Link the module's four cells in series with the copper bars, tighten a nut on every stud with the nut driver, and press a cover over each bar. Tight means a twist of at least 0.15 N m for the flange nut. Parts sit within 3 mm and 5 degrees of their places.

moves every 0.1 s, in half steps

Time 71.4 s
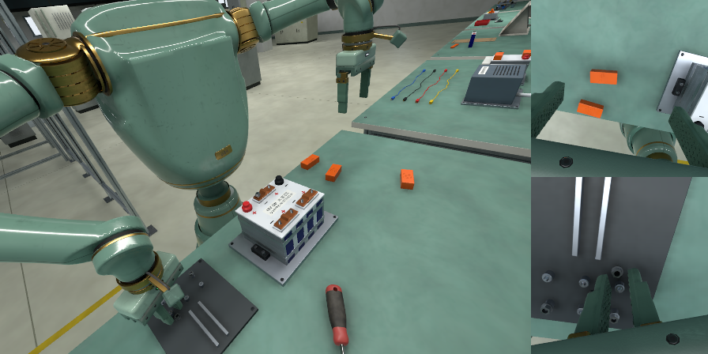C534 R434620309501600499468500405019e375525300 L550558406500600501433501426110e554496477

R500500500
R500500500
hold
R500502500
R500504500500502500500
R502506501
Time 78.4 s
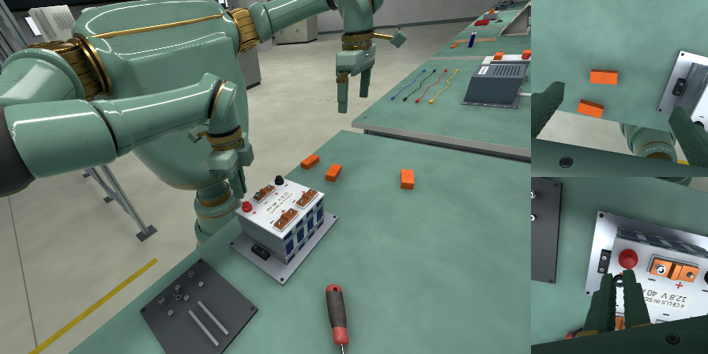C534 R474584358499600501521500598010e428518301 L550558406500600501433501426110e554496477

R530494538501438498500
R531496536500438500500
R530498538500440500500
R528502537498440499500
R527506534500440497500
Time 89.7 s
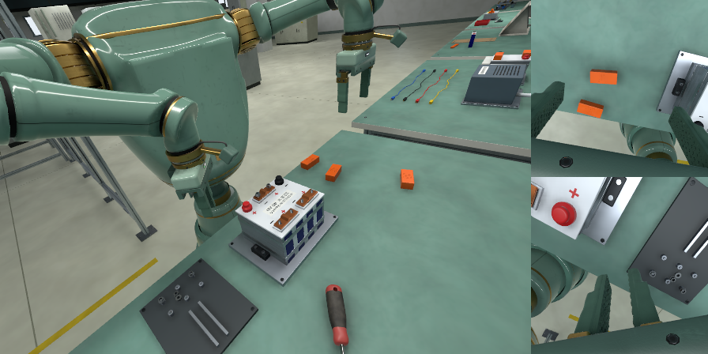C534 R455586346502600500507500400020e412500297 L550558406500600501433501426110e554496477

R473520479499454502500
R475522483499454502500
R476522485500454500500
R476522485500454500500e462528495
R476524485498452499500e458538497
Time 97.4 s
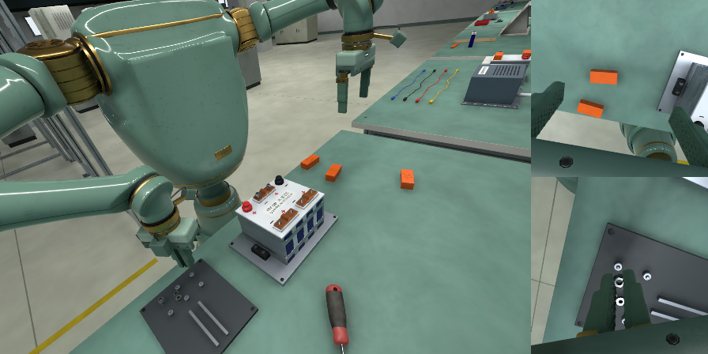C534 R438611334500600502599500488010e385523297 L550558406500600501433501426110e554496477

R520466502500460500500
R520470502500456500500
R520470502500456500500
R520470502500456500500
R520470502500456500500
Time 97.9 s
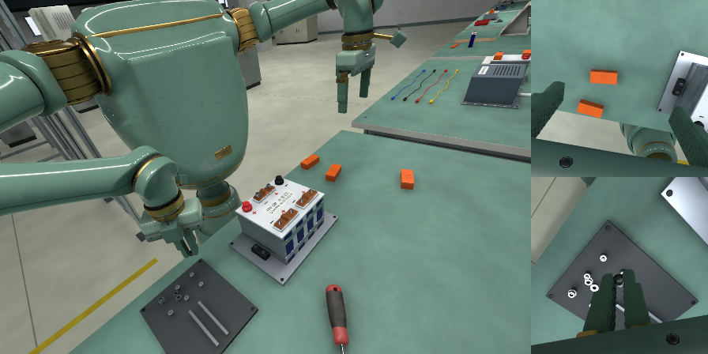C534 R444603335500600502596500526010e390518296 L550558406500600501433501426110e554496477

R520468502498456499500
R523468502498458499500
R523468502500458500500
R522468501500458500500
R520470502500456500500
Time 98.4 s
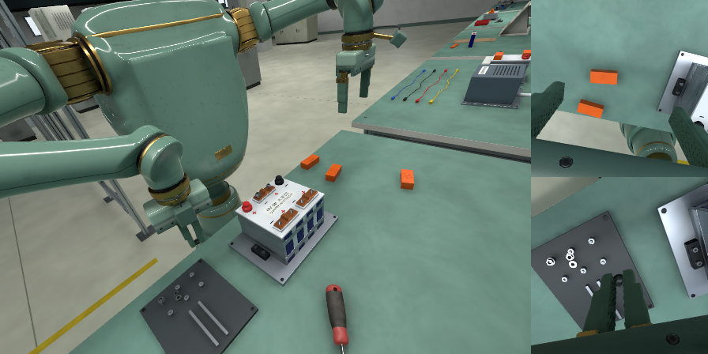C534 R449595336500600501579500561010e394514295 L550558406500600501433501426110e554496477

R521470505500456500500
R527472507500456500500
R534476511500458500500
R546482518500456500500
R556486525500456500500e573486505
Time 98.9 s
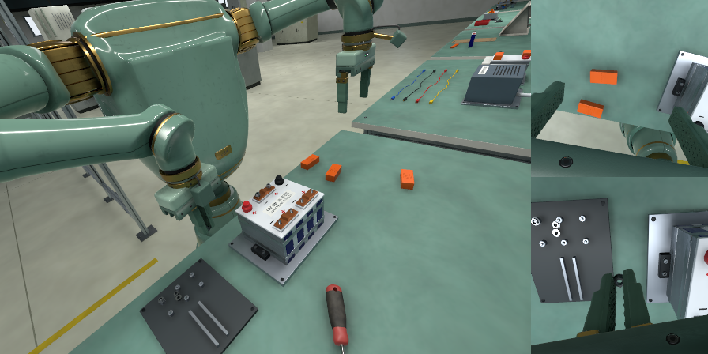C534 R457588338499600501549500587010e403510295 L550558406500600501433501426110e554496477

R562488529500456500500
R562488529500458500500
R561488531500458500500
R561490531500456500500
R564490531501456498500
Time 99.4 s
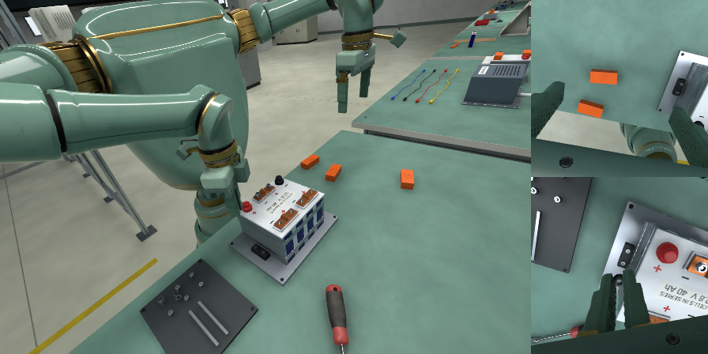C534 R473586346499600500511500599010e423508299 L550558406500600501433501426110e554496477

R564492531501456498500
R563492532500458500500
R563492532498456499500
R564492531500456497500
R564492528501458498500
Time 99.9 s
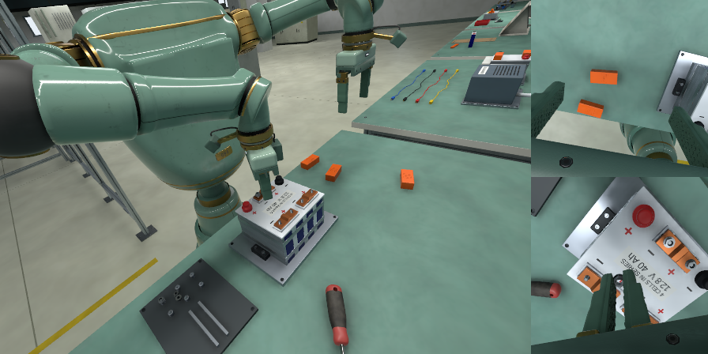C534 R489584354499600499472500596010e439510306 L550558406500600501433501426110e554496477

R565496529500458500500
R569502531500456500500
R569508534500456497500
R567512533500458497500
R560518530500462497500
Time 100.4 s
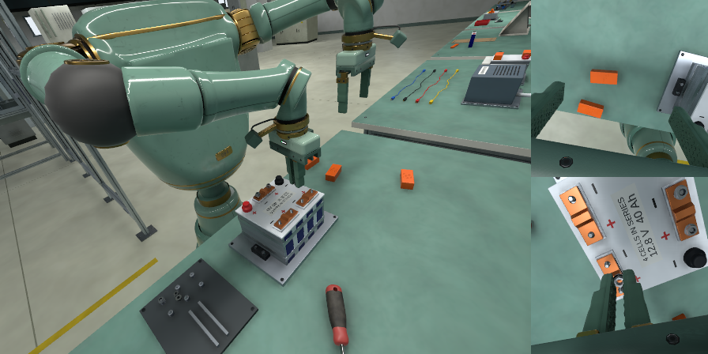C534 R507585362499600499437500578010e453516317 L550558406500600501433501426110e554496477

R549526525501466498500
R528528515501480498500
R513526506
R502518501498500499500
hold
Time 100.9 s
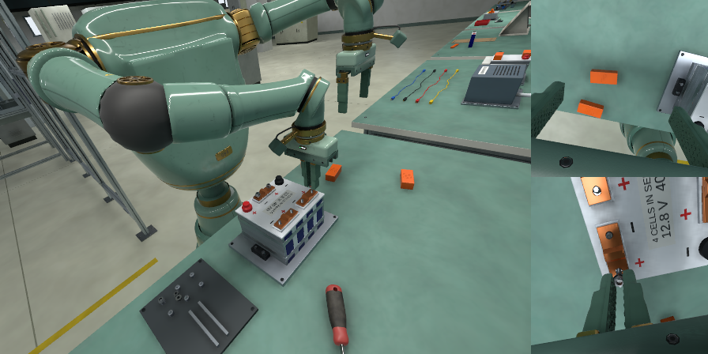C534 R514591366499600499426500567010e457522324 L550558406500600501433501426110e554496477

hold
hold
R498500499
hold
R498502499
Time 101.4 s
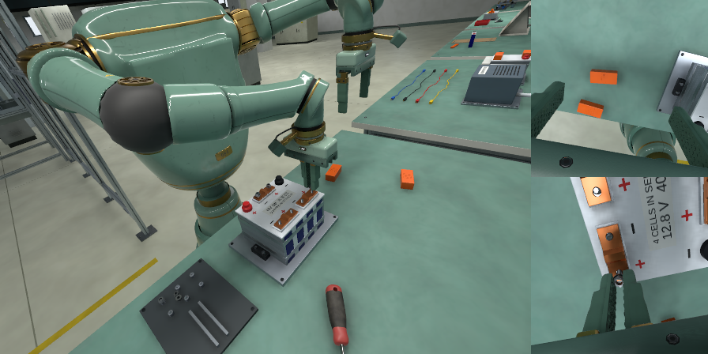C534 R514591366499600499426500567010e457522323 L550558406500600501433501426110e554496478

R498504499
hold
R500502497
hold
R500500500
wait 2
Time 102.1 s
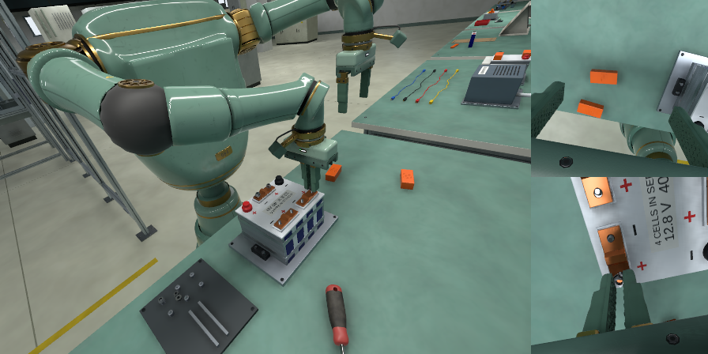C534 R514592365499600499426500567010e457523323 L550558406500600501433501426110e554496478

hold
R499500502
R498500503
hold
R497502500
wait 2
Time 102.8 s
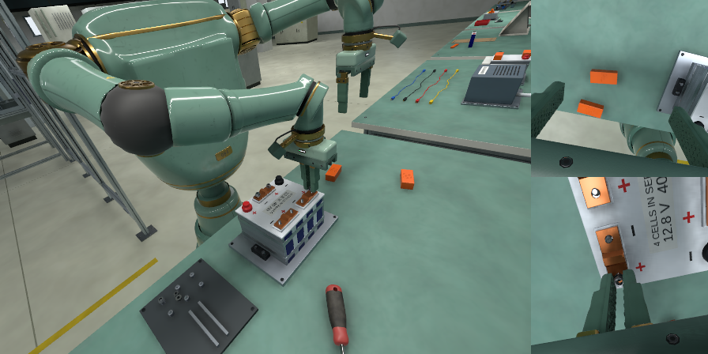C534 R513593365499600499426500567010e457523323 L550558406500600501433501426110e554496478

R502500501
R500502503
hold
R500502500
R500502500
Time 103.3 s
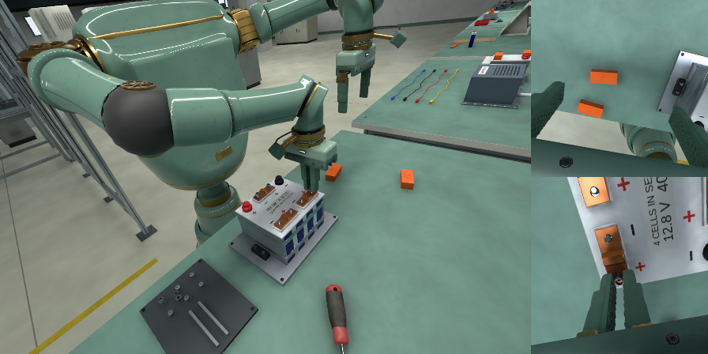C534 R514593366499600499426500567010e457523324 L550558406500600501433501426110e554496478

hold
R499502502
hold
R499498502
hold
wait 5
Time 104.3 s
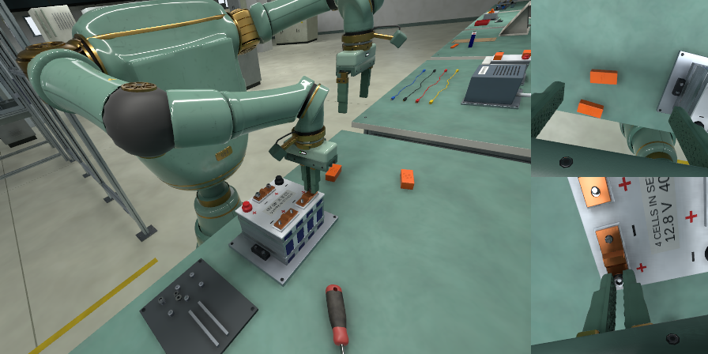C534 R514594365499600499426500567009e457524324 L550558406500600501433501426110e554496478

R498500503500512500500
R498502503500530500500
R498502503500556500500
R498504503501578498500
R498504503501596498500
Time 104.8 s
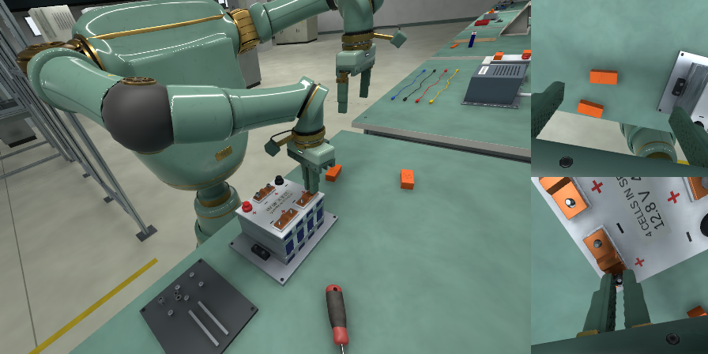C534 R514594366500600499454501589010e458522324 L550558406500600501433501426110e554496477

R499502502502604501500
R498502503502608501500
R498502503500610500500
R498502503500610500500
R498502503502610501500
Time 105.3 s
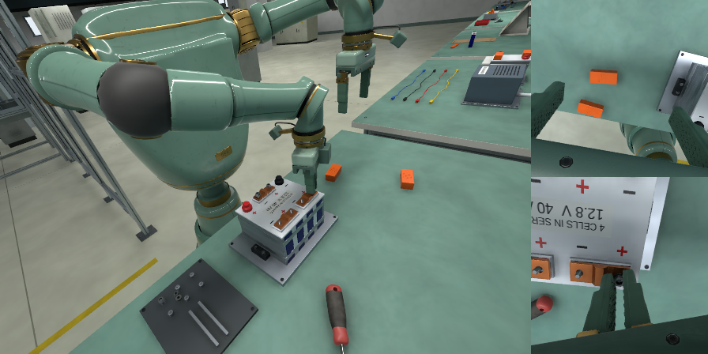C534 R515594366500600500547500588010e459517325 L550558406500600501433501426110e554496477

R498502503503610500500
R498502503501610498500
R498502503500610500500
R498502503502610501500
R498502503502610501500
